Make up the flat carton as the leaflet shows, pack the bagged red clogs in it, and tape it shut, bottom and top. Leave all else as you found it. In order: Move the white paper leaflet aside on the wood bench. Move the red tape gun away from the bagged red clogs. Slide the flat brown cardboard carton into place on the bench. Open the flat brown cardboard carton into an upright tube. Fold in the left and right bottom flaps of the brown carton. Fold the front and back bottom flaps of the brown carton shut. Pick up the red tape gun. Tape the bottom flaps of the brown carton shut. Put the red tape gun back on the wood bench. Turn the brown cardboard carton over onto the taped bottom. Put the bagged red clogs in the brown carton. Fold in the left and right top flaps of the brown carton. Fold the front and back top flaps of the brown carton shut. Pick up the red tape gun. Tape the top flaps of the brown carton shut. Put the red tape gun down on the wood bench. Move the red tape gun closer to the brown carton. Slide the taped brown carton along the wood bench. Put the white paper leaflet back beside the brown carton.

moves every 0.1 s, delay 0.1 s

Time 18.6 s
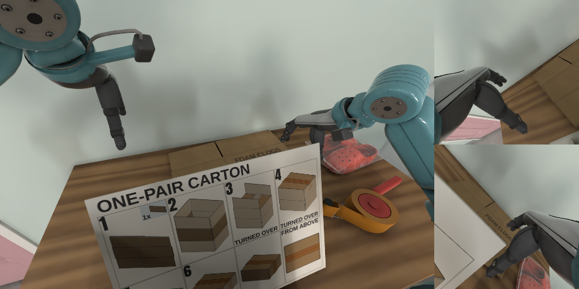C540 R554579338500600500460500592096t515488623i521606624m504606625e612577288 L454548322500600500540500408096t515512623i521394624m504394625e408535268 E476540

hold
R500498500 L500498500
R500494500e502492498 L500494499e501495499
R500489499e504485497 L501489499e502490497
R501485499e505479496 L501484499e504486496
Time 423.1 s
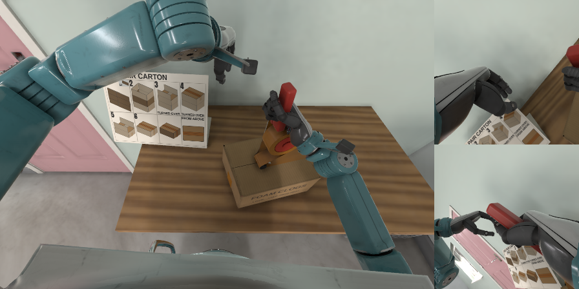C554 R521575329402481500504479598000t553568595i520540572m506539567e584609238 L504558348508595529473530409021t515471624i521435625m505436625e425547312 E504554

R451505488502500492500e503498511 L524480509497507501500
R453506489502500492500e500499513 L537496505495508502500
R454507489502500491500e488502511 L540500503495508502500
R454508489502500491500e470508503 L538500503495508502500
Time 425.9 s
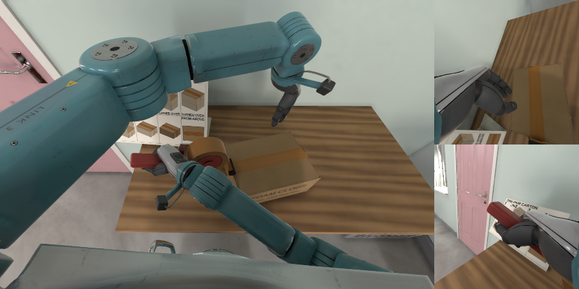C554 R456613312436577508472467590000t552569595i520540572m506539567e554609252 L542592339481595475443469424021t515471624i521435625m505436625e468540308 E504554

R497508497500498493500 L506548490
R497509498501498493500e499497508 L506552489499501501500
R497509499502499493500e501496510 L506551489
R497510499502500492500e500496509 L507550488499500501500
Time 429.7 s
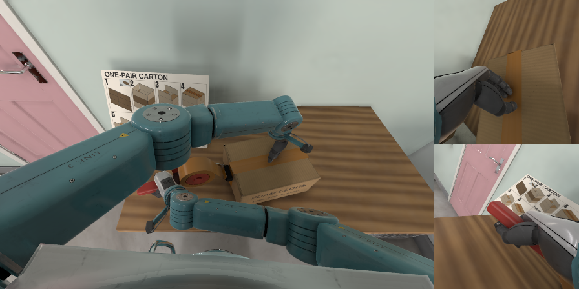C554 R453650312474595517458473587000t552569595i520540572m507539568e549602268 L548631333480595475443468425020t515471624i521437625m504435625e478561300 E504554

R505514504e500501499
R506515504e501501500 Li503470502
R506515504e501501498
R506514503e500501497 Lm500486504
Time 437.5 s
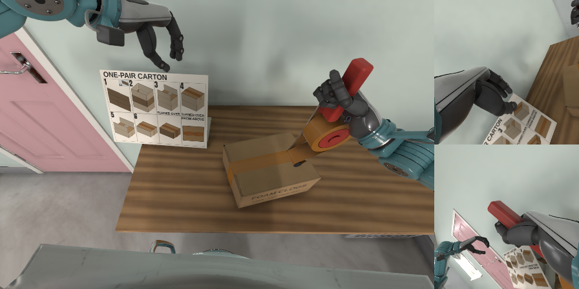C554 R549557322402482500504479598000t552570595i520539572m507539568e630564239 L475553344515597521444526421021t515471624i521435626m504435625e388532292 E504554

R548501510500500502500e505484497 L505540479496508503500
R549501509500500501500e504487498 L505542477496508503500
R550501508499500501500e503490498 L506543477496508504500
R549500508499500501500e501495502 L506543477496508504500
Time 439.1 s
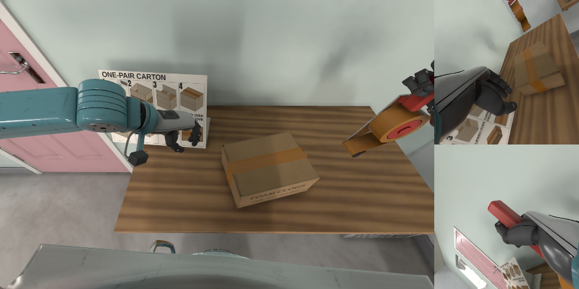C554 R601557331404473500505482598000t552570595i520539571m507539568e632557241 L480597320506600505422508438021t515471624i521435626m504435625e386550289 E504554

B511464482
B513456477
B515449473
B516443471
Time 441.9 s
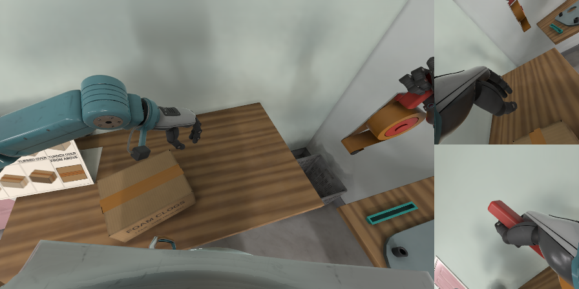C554 R601557334404472500505482598000t552570595i520539571m507539568e631560243 L480597323506600505422507438021t515471624i521435626m504435625e390566287 E504554

R496503512503509492500
R491507525505518485500
R489512530506521481500
R490517528505520480500
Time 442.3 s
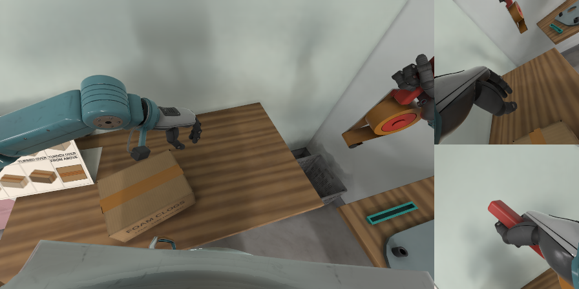C554 R598560341402484515518476595000t552570595i520539571m507539568e631560243 L480597323506600505422507438021t515471624i521435626m504435625e389566287 E504554

R491522525503519478500
R491526523501518476500
R491530520499516474500
R492532517498513473500
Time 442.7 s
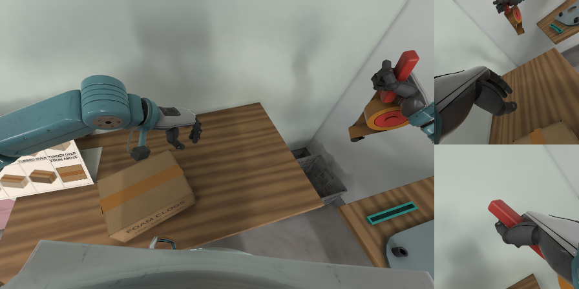C554 R595571353409513540534464587000t552570594i520539571m507539568e630563243 L480597323506600505422507438021t515471624i521435626m504435625e389566287 E504554

R492534513497511473500
R492535509496509472500
R492537505494507472500
R493537502492505471500
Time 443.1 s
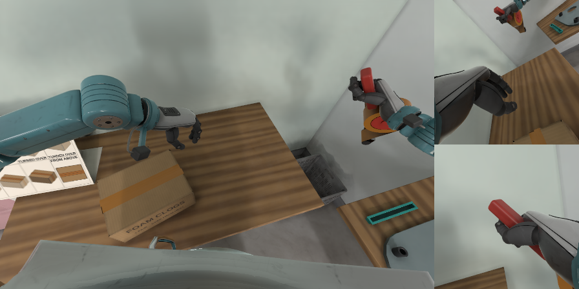C554 R592588359428547551531456584000t552570594i520539571m507539568e629565244 L480597323506600505422507438021t515471624i521435626m504435625e389566287 E504554

R494537498491502471500
R495536494491500472500
R495537489490498472500
R495537486489496472500
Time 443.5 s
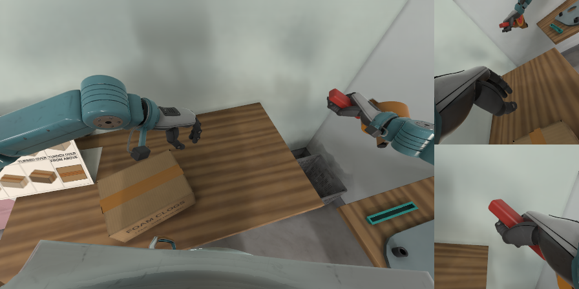C554 R590605358453576545516457589000t552570594i520539571m507539568e630558249 L480597323506600505422507438021t515471624i521435626m504435625e389566287 E504554

R496536483488494472500
R496536481488492473500
R498533479487491474500
R498530477487490475500
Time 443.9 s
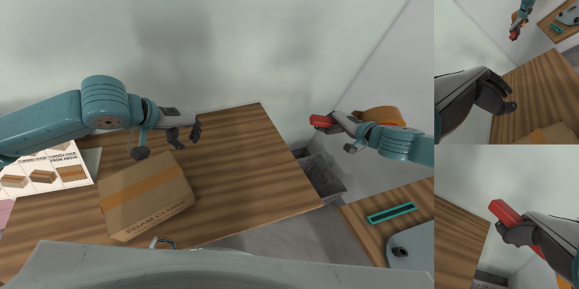C554 R590621350482594529493470595000t552570594i520539571m507539568e630548257 L480597323506600505422507438021t515471624i521435626m504435625e389566287 E504554

R498527476487488476500e492486520
R497526475486486477500e492490518
R498523474486485478500e492494516
R499521473486485479500e492496515
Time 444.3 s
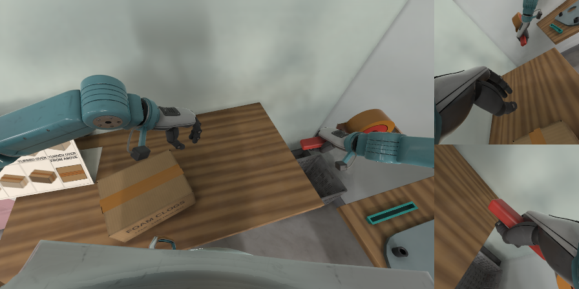C554 R590634339510599510469494595000t552570594i520539571m507539568e627543264 L480597323506600505422507438021t515471624i521435626m504435625e389566287 E504554

R499519472485484480500e492498514
R499517473485483481500e492501513
R499513473485482483500e495502508
R500511472486481484500e495504507
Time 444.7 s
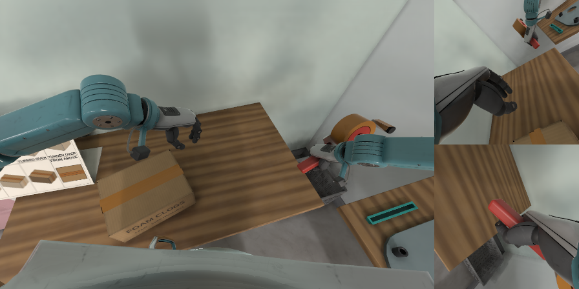C554 R591642326536593494450525583000t552570594i520539571m507539568e624542269 L480597323506600505422507438021t515471624i521435626m504435625e389566287 E504554

R500510471486480485500e496507505
R500510470485480486500e496508505
R499507471485480487500e496510504
R500505474485480488500e496509504
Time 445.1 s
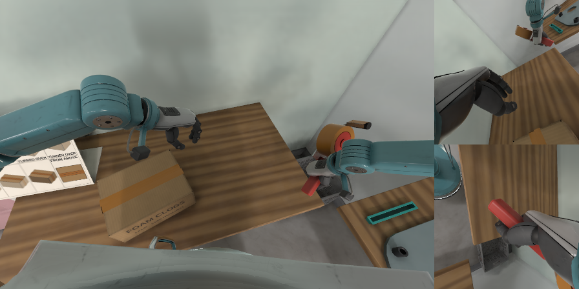C554 R592646313557581488437552558000t552570594i520539571m507539568e622545272 L480597323506600505422507438021t515471624i521435626m504435625e389566287 E504554

R501504474485480489500e497511502
R502503475484480490500e497513501
R502502476484480491500e497514500
R502501478485481492500e497509502
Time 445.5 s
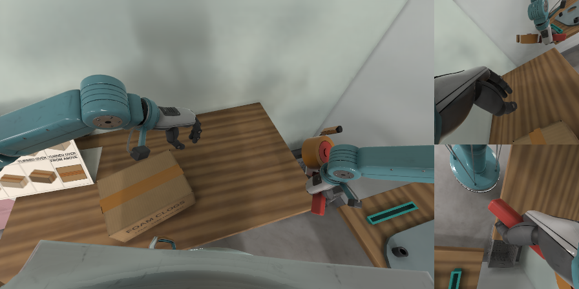C554 R593647303573568490435573522000t552570594i520539571m507539568e620550273 L480597323506600505422507438021t515471624i521435626m504435625e389566287 E504554

R501500486491488496500
hold
hold
hold
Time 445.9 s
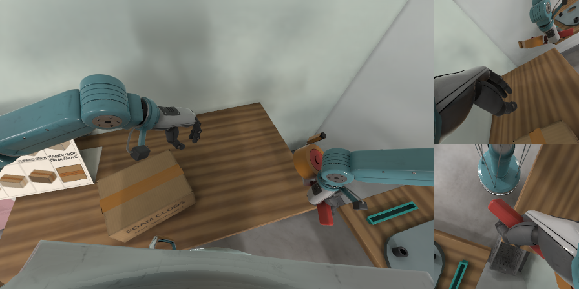C554 R594647298578563493437578504000t552570594i520539571m507539568e619552274 L480597323506600505422507438021t515471624i521435626m504435625e389566287 E504554

hold
R501500492495492499500
R503500483488483497500e496504503
R504502479484479495500e495509503
R504504481485481494500e490512507
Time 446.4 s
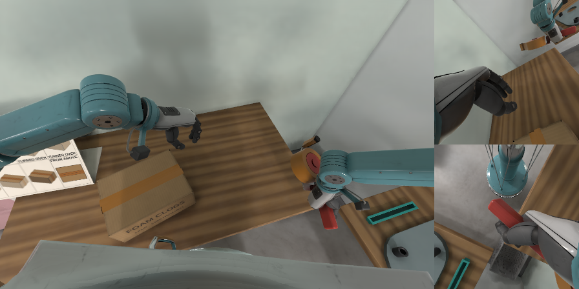C554 R595648294580560496440579489000t552570594i520539571m507539568e618553275 L480597323506600505422507438021t515471624i521435626m504435625e389566287 E504554

R504512489493488486500e481520513
R504520498503496479500e473533514
R503525501508500476500e467538513
R502526501508501479500
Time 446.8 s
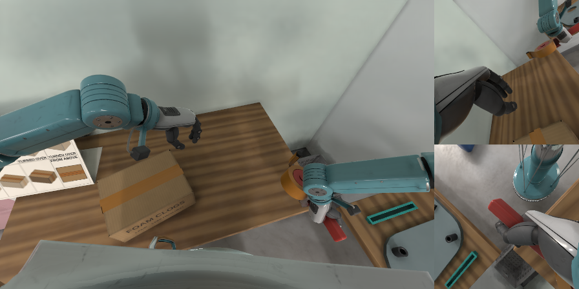C554 R597652290591542505462587469000t551570594i520539571m507539568e610562280 L480597323506600505422507438021t515471624i521435626m504435625e389566287 E504554

R501526500507500485500
R500525500505500492500e479527497
R500522499503499497500e489522492
R500519499e494516492
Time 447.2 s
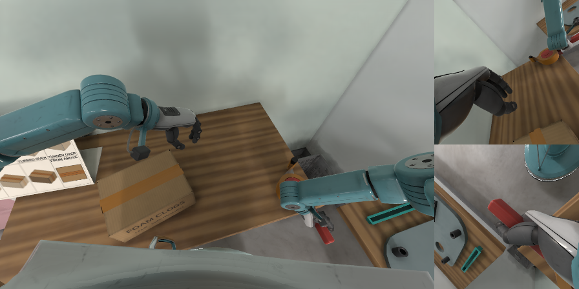C554 R599663290598517506485596476000t551570594i520539571m507539568e597576283 L480597323506600505422507438021t515471624i521435626m504435625e390566287 E504554

R500515499
R500510500
R500506500
R500502500
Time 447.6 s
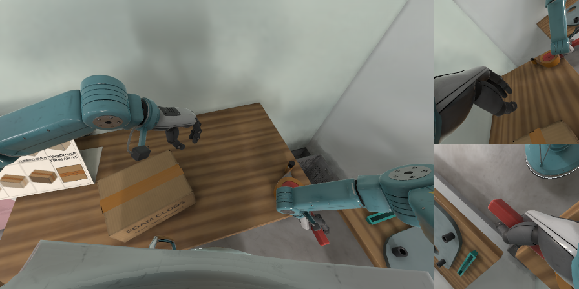C554 R599669290599516507486596477000t551571594i520539571m507539568e594582281 L480597323506600505422507438021t515471624i521435626m504435625e389566287 E504554

R500500500500500502500
hold
Rt509498500i500498505m500498506
Rt520475510i500499506m500501510
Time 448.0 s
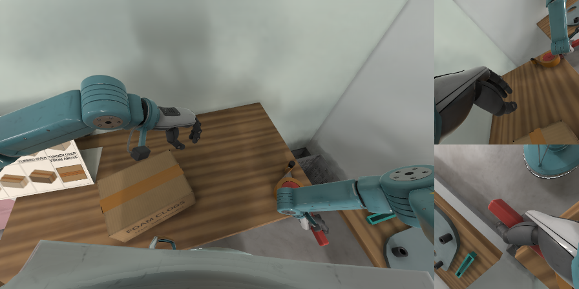C554 R599670290598517507485596478000t552571594i520539571m507539568e594582280 L480597323506600505422507438021t515471624i521435626m504435625e389566287 E504554

Rt519476508i501503510
Rt519475503i501504510m499503511
Rt521471496i501505510m499504511
R500500500499500500500t520468494i501506510m499505511
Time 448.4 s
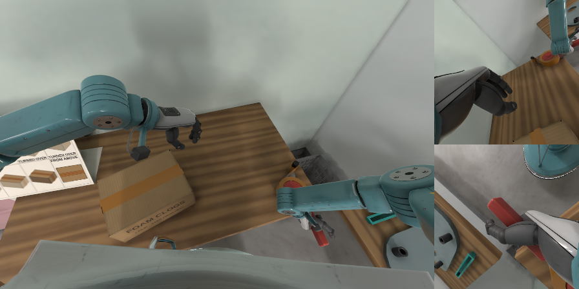C554 R599670290598517507485596477000t572547602i521541582m507539578e594582280 L480597323506600505422507438021t515471624i521435626m504435625e389566287 E504554

Rt512465496i501507510m499506511
Rt501462498i500508510m499507511
Rt496467498i500509509m499508510
Rt496474497i502510509m499509510
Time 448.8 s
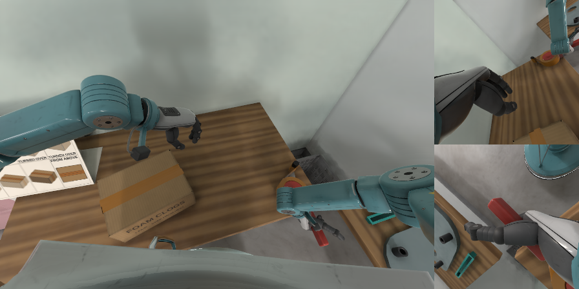C554 R599670290598517507485596477024t590508598i521549594m505546593e594582280 L480597323506600505422507438021t515471624i521435626m504435625e389566287 E504554

Rt496483497i499511508m499510510
Rt498490498i497512507m499511509
Ri497513506m500512508
Rt499497499i500513505m500513507
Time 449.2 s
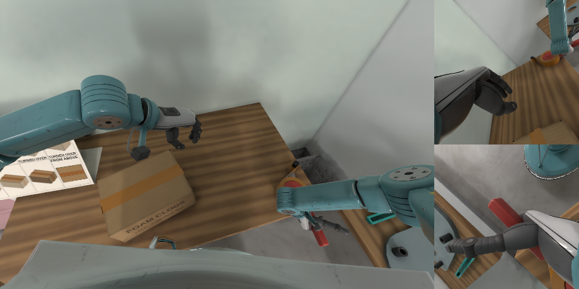C554 R599670290598517507485596476063t584481595i521561605m504557605e594582280 L480597323506600505422507438021t515471624i521435626m504435625e389566287 E504554

Rt495496503i502514505m500514507
Rt493496505i503515504m500514506
Rt493496505i502515503m500515505
Rt495497502i501513501m500516503
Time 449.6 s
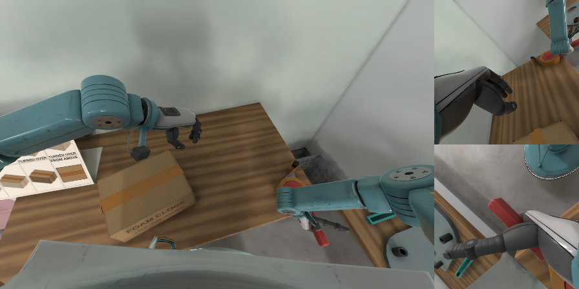C554 R599670290598517507485596476084t580477598i521579612m504574614e594582280 L480597323506600505422507438021t515471624i521435626m504435625e389566287 E504554

Rt496494499i500510501m500516502
Ri500507502m500517501
Ri500505502m500517500
Ri500504502m500514500
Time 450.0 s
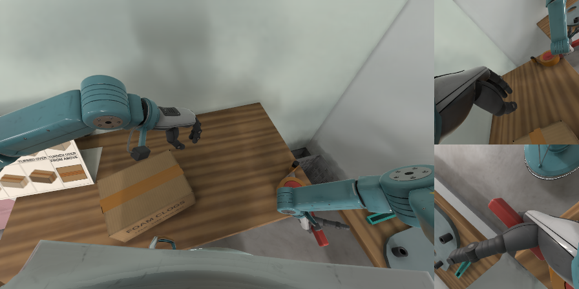C554 R599670290598517507485596476096t575475601i522593614m504594618e594582280 L480597323506600505422507438021t515471624i521435626m504435625e389566287 E504554

R498500499i500505502m500511500
R490500496i500505501m500508500
R482501493i500505501m500506501
R478500491i500505501m500506501
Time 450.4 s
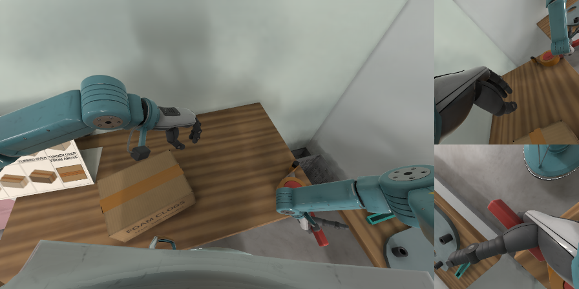C554 R597670289598517507485596476096t574474600i522599616m504609618e593582280 L480597323506600505422507438021t515471624i521435626m504435625e389566287 E504554

R477499490i500505501m500505501
R479496490i500505500m500506500
R481491490i500505500m500506500
R489476492i501505500m500506500
